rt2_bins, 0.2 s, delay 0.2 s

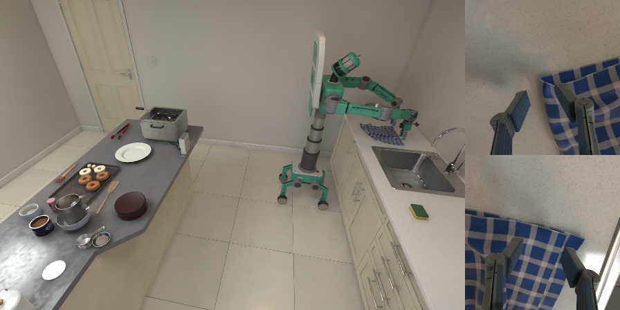R 686 -153 52, 8 -1 -100, -6 -100 0, 51. L 693 101 49, 21 0 -98, 0 -100 0, 36. Base. Camera -424 -2171 1107, -15 80 -58, 98 19 1

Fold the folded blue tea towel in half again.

0 128 128 128 128 128 128 143 129 114 129 128 128 128 175 128 128 128
